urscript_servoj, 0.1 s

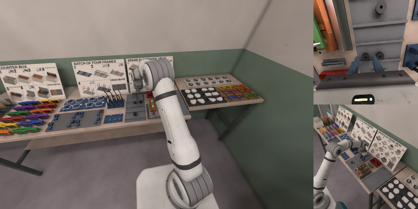R joints -15 41 81 0 58 16, 661 161 39, -1 0 -100, 2 100 0, 38. Torso joints 405. Base. Camera 4 136 616, 70 -12 -70, -17 -99 0
servoj([-0.2601, 0.7151, 1.4210, 0.0049, 1.0127, 0.2741])
rq_move(166)
set_torso([0.405])
set_base([0.000, 0.000, 0.0000])

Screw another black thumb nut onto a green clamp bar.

servoj([-0.2604, 0.7335, 1.4344, 0.0050, 0.9802, 0.2745])
